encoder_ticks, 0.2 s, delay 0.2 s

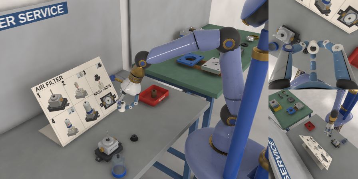R joints -31 8 13 106 -3 44 120, 417 335 1040, 27 27 -92, 28 -94 -19, 27, tips 0 -22 146, 19 11 146, -18 10 146. Torso joints 480. Base. Camera -380 850 1699, 69 -50 -52, -60 -80 -2
1698,2141,2201,3252,2020,2546,3419,27,0,-22,146,19,11,146,-18,10,146,480,0,0,2048

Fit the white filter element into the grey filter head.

1605,2185,2257,3184,1979,2551,3457,12,0,-10,141,5,1,138,-2,2,137,480,0,0,2048
